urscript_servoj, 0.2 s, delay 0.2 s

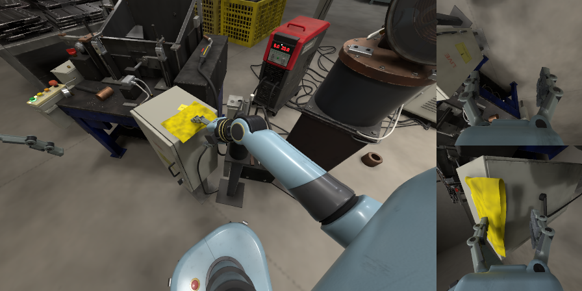R joints -13 -3 99 19 -36 -117, 458 -176 791, 76 21 -62, -60 -16 -79, 79. L joints 26 0 87 0 -112 0, 500 241 891, 0 0 -100, 0 100 0, 104. Torso joints 526. Camera 132 -39 1194, 48 -32 -82, -55 -84 0
servoj([-0.2263, -0.0500, 1.7281, 0.3291, -0.6341, -2.0499]) # right
rq_move(61) # right
servoj([0.4490, -0.0012, 1.5187, -0.0019, -1.9552, -0.0004]) # left
rq_move(0) # left
set_torso([0.526])

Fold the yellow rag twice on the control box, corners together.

servoj([-0.1864, -0.0608, 1.6947, 0.3090, -0.6472, -2.0410]) # right
rq_move(63) # right
servoj([0.4499, -0.0014, 1.5172, -0.0020, -1.9550, -0.0004]) # left
